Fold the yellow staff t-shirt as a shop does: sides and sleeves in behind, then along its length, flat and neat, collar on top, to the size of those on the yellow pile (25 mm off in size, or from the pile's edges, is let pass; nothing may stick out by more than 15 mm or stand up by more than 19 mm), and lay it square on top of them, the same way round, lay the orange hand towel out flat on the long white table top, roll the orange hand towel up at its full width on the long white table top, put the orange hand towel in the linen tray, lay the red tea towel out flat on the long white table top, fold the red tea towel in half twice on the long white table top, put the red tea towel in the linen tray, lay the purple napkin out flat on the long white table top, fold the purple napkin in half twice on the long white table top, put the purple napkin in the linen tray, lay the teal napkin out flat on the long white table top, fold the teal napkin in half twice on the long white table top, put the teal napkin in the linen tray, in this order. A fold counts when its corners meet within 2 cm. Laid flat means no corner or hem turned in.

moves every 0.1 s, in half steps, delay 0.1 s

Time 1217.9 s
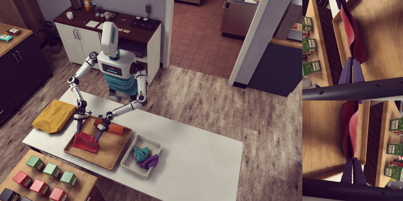C550 R340908490484571431465431437005e316857603 L383908472449572452536568564004e484842532

R510532526506498498500 L511530532508500498500
R510532528506498498500 L513532534508500496500
R508530528506500498500 L513532534508500496500
R508532526506500498500 L515532532508500498500
R510534524506498498500 L513534534510500498500
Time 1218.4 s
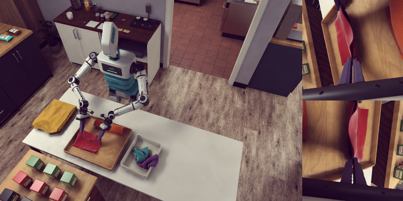C550 R343917497486574435464435433005e315860606 L386916481452576457538562568004e487845533

R510536526 L513536534510500496500
R510536526504500498500 L513534532508500496500
R508526518504500498500 L510528524506500498500
R506518512 L508518514
R504514510502500500500 L504514512504500498500
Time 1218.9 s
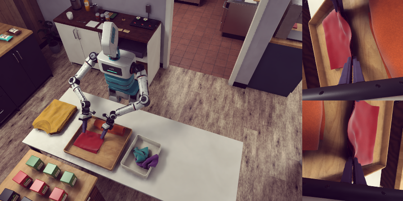C550 R345925503487577437463438431005e315864609 L390925489453580462539557572004e488848534

R504512510502500500500 L504512512
R502508506 L502510508
hold
hold
hold
hold
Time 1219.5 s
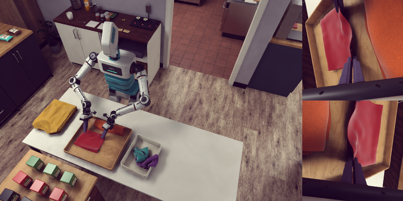C550 R346928505487578438463438430005e315864609 L390926490454580463539556573005e489848535

R498498498502500500514 L500504500502500500514
R498496496502500500509 L500500498502500500508
R498496494 L498498496
R498496494500500500515 L498496494500500498515
R498496494 L496494494
R498496494 L496494494
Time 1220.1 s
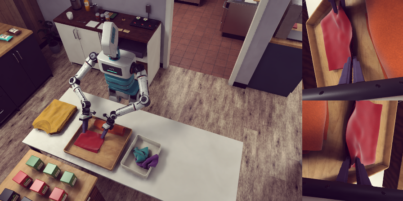C550 R345927504487578439463439430016e315864608 L390925489454581463539556573004e488848534

L500496496
R500496500
R502496504 L504498500
R500496504 L508496500
R502494510 L518496498
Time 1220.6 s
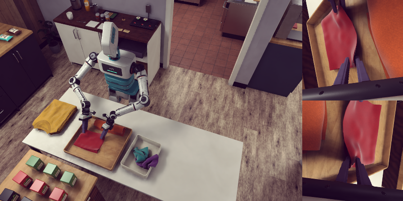C550 R345926504487578439463439430020e315863608 L390924489454581463539556573019e489847534

R504488516 L526496496
R502484520 L530494495
R502484520 L532492493
R504486518 L532494493e526484502
R504484518 L530492493502500500500
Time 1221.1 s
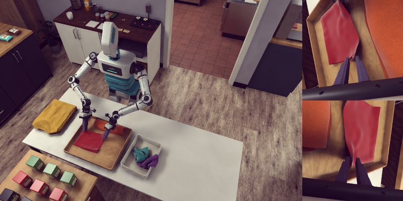C550 R346922508487578439463439430020e312863611 L398923487454581463539556573019e496845535

R506472518 L526480498506500498500
R506462518e486480504 L520466500508500496500
R506458518 L516460500510500496500
R506462516 L516462500510500496500
R504476508 L512478500508500498500
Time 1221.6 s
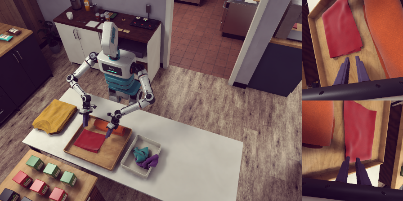C550 R348913513487578438463439430020e309859613 L404915487456584468540550576019e500838535

hold
hold
L498500500
hold
hold
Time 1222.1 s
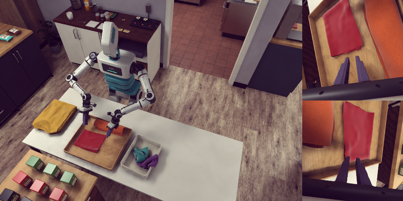C550 R348911514487578439463439430020e308858612 L405913487456585470541548577019e500838535

hold
L498500500
hold
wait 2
R502484508 L498498502502500500520
R506468516 L496496504504500498540
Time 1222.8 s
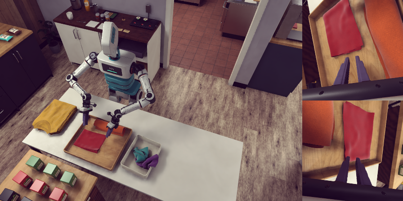C550 R348910515487578439463439430020e308858613 L404913487456585471541548578019e499838535

R506462518 L496494504
R506462516 L496496504504500498540
R506462516 L496496504504500498540
R506466516 L496494504504500498522
R504480510
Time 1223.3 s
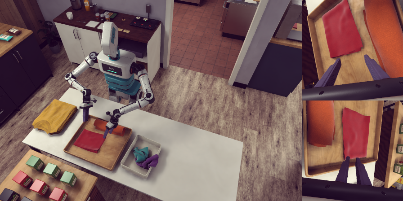C550 R350900519488578439463439430020e306855613 L403912488458587474542544579079e498837534

R500492502 L498500502
hold
R500500500
L498502500500500500480
L484508494502496494500
L468516491502490486460
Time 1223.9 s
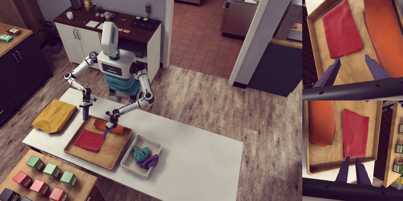C550 R350899520487578439463439430020e306854613 L402912488459587474542543580079e495837533

L462518489502486482500
L462520489500486482460
L464518489500488482472
L462518489502488482471
L462516489502486482500
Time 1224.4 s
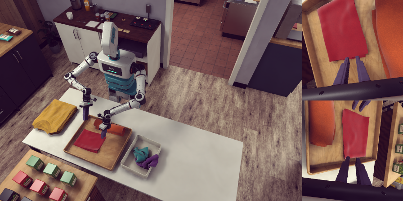C550 R350899520487578439463439430020e306854613 L392917485477593472539535585010e471838531

L464518493500486482500
L476518496
L488520500
L494522502
L494522502500500500500
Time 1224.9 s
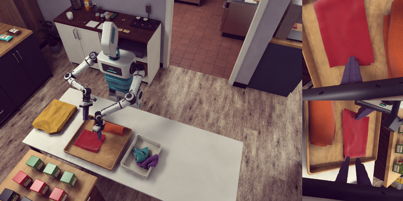C550 R350899520487578439463439430020e306854613 L385922484488595471535531588000e457840534

L496516502
L498510500
L500508500
L500506500
L500504498
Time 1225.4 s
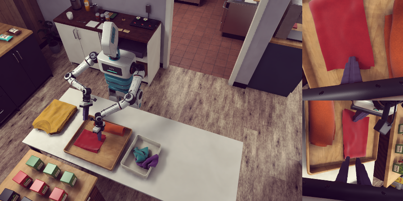C550 R350899520487578439463439430020e306854613 L384926485488595471535531588000e456842535

L502502494
L502500494
L502500494
L502500494
L502500494
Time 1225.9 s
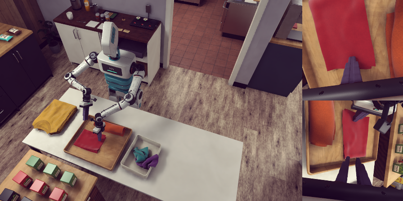C550 R350899520487578439463439430020e306854613 L385926483488595471536531588000e456842535

hold
hold
hold
L500502502
L498504502
L498506504
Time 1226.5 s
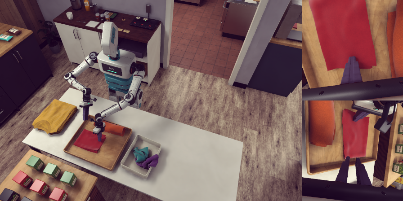C550 R350899520487578439463439430020e306854613 L385927483488595471535531588000e455843535

L498506504
hold
hold
L500500498
L502500496
L502500494
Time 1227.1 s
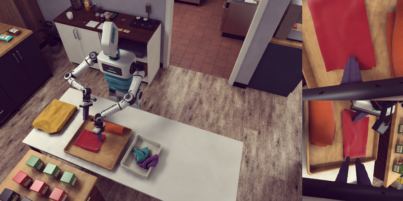C550 R350899520487578439463439430020e306854613 L384927483488595471535531588000e455843535

L504500492
L502500494
L502502494
hold
L500500498
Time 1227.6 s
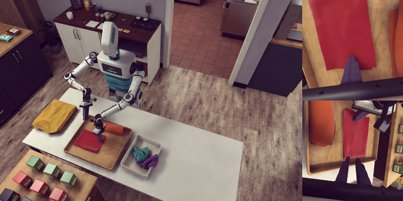C550 R350899520487578439463439430020e306854613 L385927481488595471535531588000e455843535

hold
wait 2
L500490498496500502500
L500480498494500502500
L502476496494500502500e516480492
L500478494494500502500
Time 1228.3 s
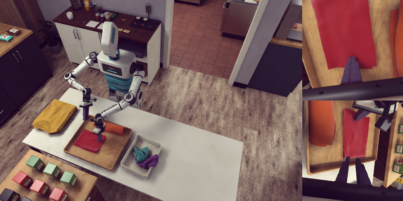C550 R350899520487578439463439430020e306854613 L385924481487594468535534587000e458841534

L494482478488500506500
L489486460480500508500
L487490454478500508500
L487492454478500508500
L487492454476500508500
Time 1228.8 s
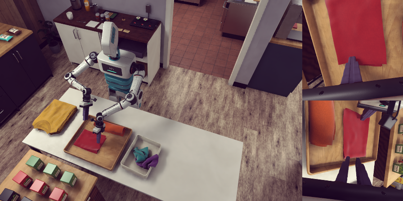C550 R350899520487578439463439430020e306854613 L383920472482587455532549581000e459841534

L487492456478500508500
L492502472486500506500
L498512488
L500518496
L498518496
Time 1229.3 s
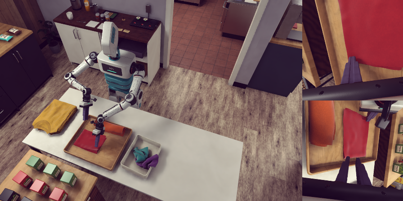C550 R350899520487578439463439430020e306854613 L381921465478580444530560574000e458843535

L498518496
L498516498
L500510496
L500504492
L498500492
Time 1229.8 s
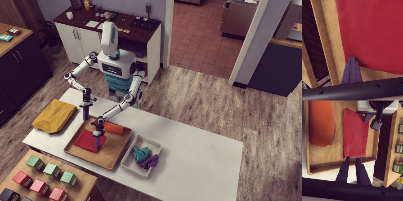C550 R350899520487578439463439430020e306854613 L381925464478580444530560574000e455846536

L498498494
L498498492
L498500492
hold
hold
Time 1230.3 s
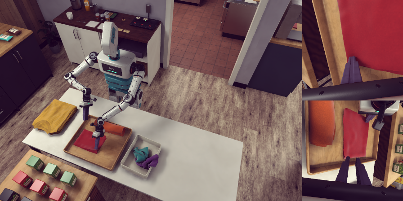C550 R350899520487578439463439430020e306854613 L380925462478580444530560574000e454846537

hold
L500502500
L500504502
L500504502
L502504500
hold
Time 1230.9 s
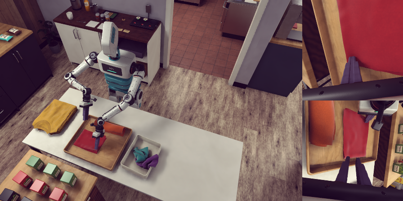C550 R350899520487578439463439430020e306854613 L380926462478580444530560574000e454846537

L500500496
L498500494
L498500494
L498500496
L498500496
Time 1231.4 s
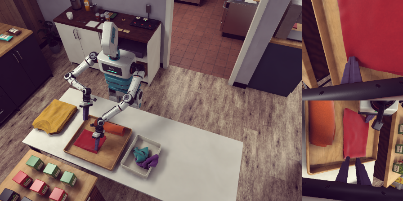C550 R350899520487578439463439430020e306854613 L380926461478580444530560574000e452847537

hold
L500500498
hold
hold
L502488504500500500514
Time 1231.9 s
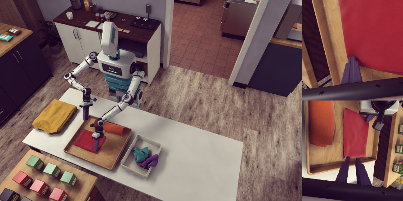C550 R350899520487578439463439430020e306854613 L380926460478580444530560574000e452847537

L502476508500500500508
L502470508e516474488
L504472512500500500512
L513484532502500498500
L519494554504500498507
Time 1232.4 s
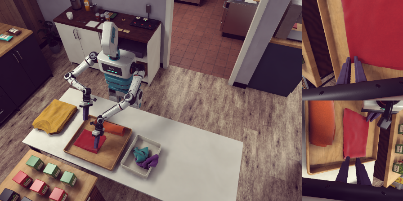C550 R350899520487578439463439430020e306854613 L381920465478580444530560574006e458841534

L521498564504500498500
L519498566504500498506
L519498566506500498500
L521498564506500498505e532486493
L521498564506500498500e526486494
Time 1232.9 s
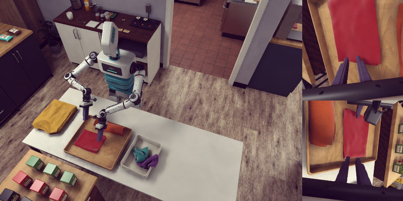C550 R350899520487578439463439430020e306854613 L387919482479582447531557576029e469838532

L519500562506500498500
L513510542
L506520518
L504528510
L502526508
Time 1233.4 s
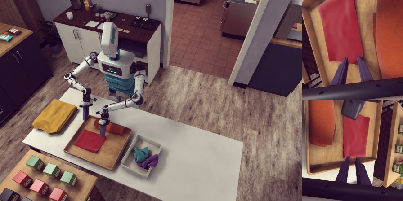C550 R350899520487578439463439430020e306855613 L390922492480584449531555578029e473839531

L502518504
L500512502
L500510500
L500508500
L500504500
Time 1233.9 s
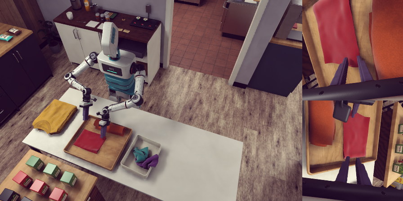C550 R350899520487578439463439430020e306855613 L390926492480584449531555578029e472841532

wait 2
L502502498
L506502498
L508502496
L506502494
L506502494
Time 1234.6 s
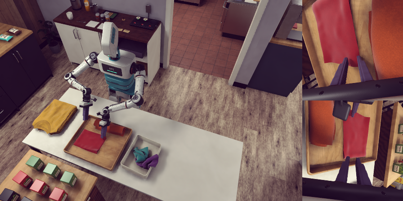C550 R350899520487578439463439430020e306855613 L391926492480584449531555578029e473841532

L506502496
hold
hold
hold
L502502496
L504500496
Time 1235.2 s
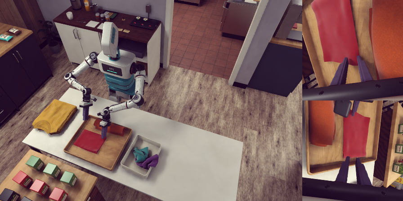C550 R350899520487578439463439430020e306855613 L392926491480584449531555578029e474841532

L504500494
hold
L502494496
L500490498
L500488500
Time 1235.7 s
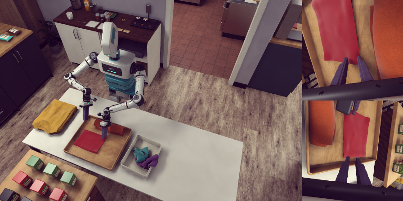C550 R350899520487578439463439430020e306855613 L393925490480584449531555578029e475841532

L498490500500500500514
L496486500502500500500
L492484500506500498527
L490482502508500496500
L488480500508500496538
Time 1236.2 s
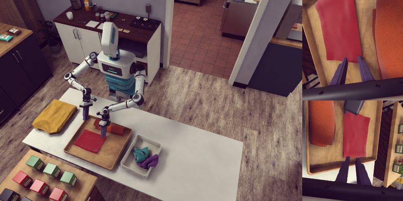C550 R350899520487578439463439430020e306855613 L392921490481586452532551580054e474838531

L488480502508500498500
L490482500506500498500e486482498
hold
L498496500
hold
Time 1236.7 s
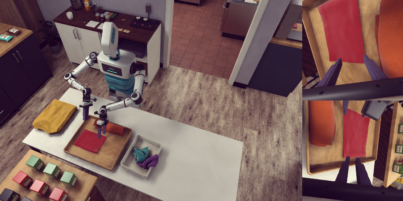C550 R350899520487578439463439430020e306855613 L389917490483588456533547582070e471835531

hold
R494492502496500502506 L504472506494504502490
R490484502494500506512 L506442514488510506481
R488480502494500508500 L508430516486512506500
R488480502492504508516 L510434520486512506500
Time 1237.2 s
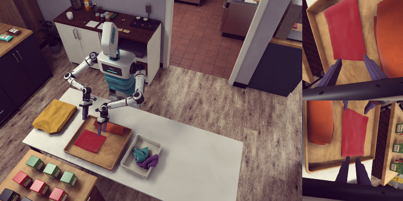C550 R349896520485575436466435432032e305854614 L391907493477584451536554576065e478831530

R482484502488514512500 L521438534484516510500
R478488504486524516503 L535444549482520512500
R478486504486528518500 L541448557482522512500
R478486504484530520503e528506472 L541448557482522512500e588486523
R476488506484530520500 L539448559482522514500e590488528
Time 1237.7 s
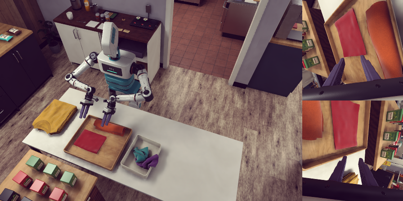C550 R343892521461563433464422448042e309856610 L400892506458571444541570558051e499826534

R476486508484530518503 L541448561482524514500
R476486508486530518500 L541448561482524512500
R480484508486528518500 L535450555484520512500
R488490506492518512500 L521472536490512508500
R496498502498506504500 L506492512
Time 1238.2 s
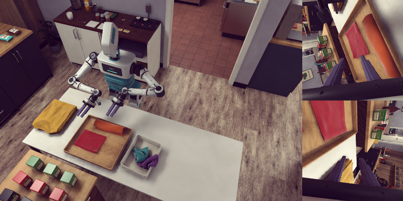C550 R338888523436547439467412467045e317859603 L410879520440557443541582539051e521826544

hold
hold
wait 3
L502502498
hold
hold
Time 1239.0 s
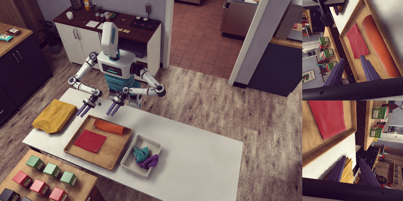C550 R337888523436547439467412467045e317859603 L410879520440557443541582539051e521826544

hold
B500500501
B499500506
B499500513
B498500520
R500500500 B498500526
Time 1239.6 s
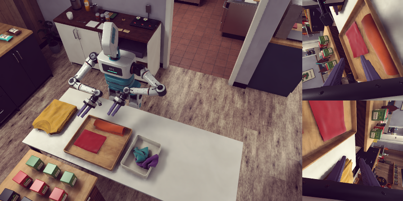C550 R341888521438547437467412467045e318859599 L413879520442557442540582540051e525826548

B497500532
R502500500 B496500539
L502500500 B495500545
B495500550
B495499555
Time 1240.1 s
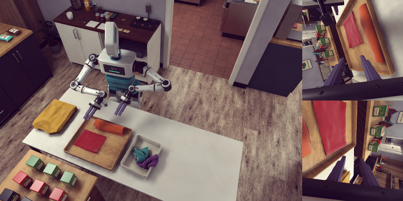C550 R360888512447547429473412462045e327859585 L432879521451557434534582545051e540826567

R500500498 B495499560
B494500564
B494500568
L502500502 B493500572
R500500500 B493499576
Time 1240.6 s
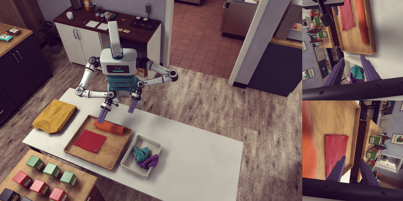C550 R395888503466547418483412457045e346859565 L462879529468557424522582552051e556826602

B493499578
B492499580
B492500582
B492500583
R502500502 L502500500 B492499583
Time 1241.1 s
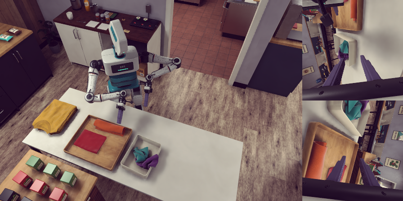C550 R439888504492547412497412453045e374859549 L496879550493557418505582557051e563826648

B492499583
B493499583
B493500581
B493500579
B493500577
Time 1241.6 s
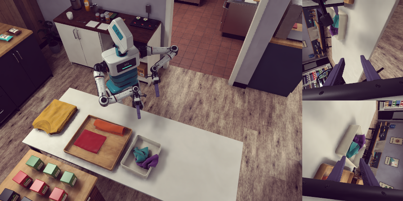C550 R483888520520547414511412455045e407859542 L522879581519557420487582555051e555826694

B493499575
B493499572
B493499568
B494500564
R498500498 L500500498 B495500559
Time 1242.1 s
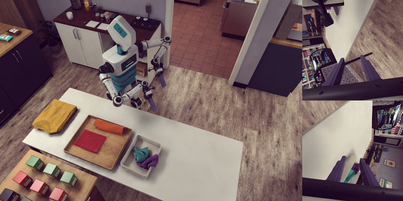C550 R515888544543547423523412460045e436859544 L536879613540557428473582550051e537826731

L500500498 B495500554
B495500549
B496500543
B497500537
L500500498 B497500531
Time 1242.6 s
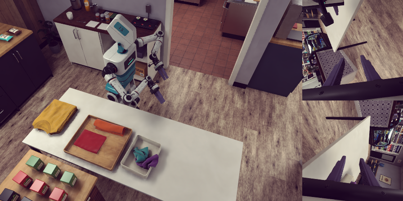C550 R533888565557547432531412465045e454859549 L540879637553557437464582544051e521826752

R500500498 B497500525
B498500518
R498500498 L500500498 B499500511
hold
B502500501
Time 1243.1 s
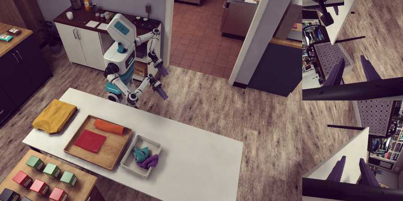C550 R538888574562547437533412467045e459859552 L541879646557557441460582541051e514826758

B507500500
B512500500
B518500500
B523500500
B527500500
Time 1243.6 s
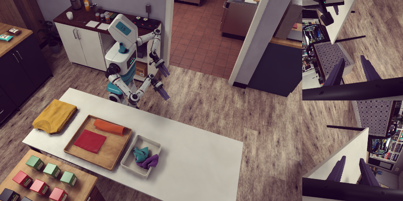C550 R544888571562547437533412467045e466859549 L546879644558557441461582541051e522826755

B532500500
B537500500
B541500500
B545500501
B550500501
